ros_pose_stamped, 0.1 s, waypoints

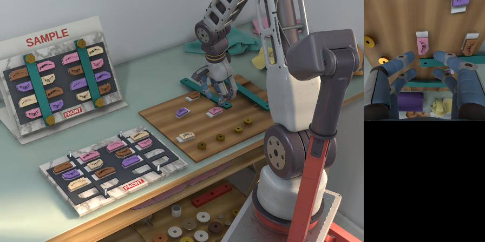R 632 -349 67, -8 -21 -98, 93 -37 0, 32, tips 18 -24 146, 18 24 147, -18 24 146, -18 -23 147. Base. Camera 94 1056 1051, 34 -73 -59, -89 -46 5
pose: {position: {x: 0.6315, y: -0.3492, z: 0.0674}, orientation: {x: 0.823, y: 0.557, z: -0.093, w: 0.062}}
gripper: {position: 0.0320}
thumb: {thumb_x: 0.0184, thumb_y: -0.0238, thumb_z: 0.1465}
index: {index_x: 0.0184, index_y: 0.0241, index_z: 0.1469}
middle: {middle_x: -0.0184, middle_y: 0.0239, middle_z: 0.1463}
ring: {ring_x: -0.0184, ring_y: -0.0233, ring_z: 0.1467}
base: {forward: 0.0000, left: 0.0000, turn_left: 0.000}

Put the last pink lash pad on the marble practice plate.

pose: {position: {x: 0.6311, y: -0.3480, z: 0.0483}, orientation: {x: 0.823, y: 0.557, z: -0.092, w: 0.066}}
gripper: {position: 0.0318}
thumb: {thumb_x: 0.0184, thumb_y: -0.0239, thumb_z: 0.1465}
index: {index_x: 0.0184, index_y: 0.0242, index_z: 0.1469}
middle: {middle_x: -0.0184, middle_y: 0.0233, middle_z: 0.1465}
ring: {ring_x: -0.0184, ring_y: -0.0234, ring_z: 0.1466}
base: {forward: -0.0003, left: -0.0002, turn_left: 0.000}
